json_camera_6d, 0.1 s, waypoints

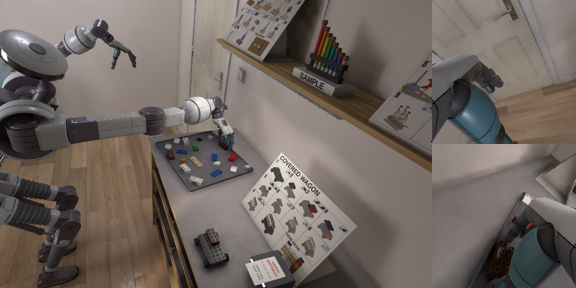R 52 2 1583, -11 84 53, 63 47 -62, 49, tips 21 10 153, 21 106 155, 9 54 93. L -606 -513 1693, -11 84 53, -78 26 -57, 119, tips 21 14 152, 30 -130 154, 6 -130 154. Camera 866, 11 -84 -53
{"right": {"position": [0.052, 0.002, 1.583], "rotation": [0.772, -0.264, 0.578, 0.626, 0.472, -0.620], "gripper": 0.049, "thumb": [0.021, 0.010, 0.153], "index": [0.021, 0.106, 0.155], "middle": [0.009, 0.054, 0.093]}, "left": {"position": [-0.606, -0.513, 1.693], "rotation": [0.620, 0.478, -0.622, -0.776, 0.259, -0.574], "gripper": 0.119, "thumb": [0.021, 0.014, 0.152], "index": [0.030, -0.130, 0.154], "middle": [0.006, -0.130, 0.154]}}

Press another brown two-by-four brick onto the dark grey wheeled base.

{"right": {"position": [0.051, 0.006, 1.584], "rotation": [0.777, -0.256, 0.575, 0.618, 0.481, -0.622], "gripper": 0.049, "thumb": [0.022, 0.010, 0.153], "index": [0.021, 0.106, 0.155], "middle": [0.009, 0.054, 0.093]}, "left": {"position": [-0.605, -0.513, 1.693], "rotation": [0.615, 0.481, -0.625, -0.780, 0.255, -0.571], "gripper": 0.119, "thumb": [0.021, 0.014, 0.152], "index": [0.030, -0.130, 0.154], "middle": [0.006, -0.130, 0.154]}}
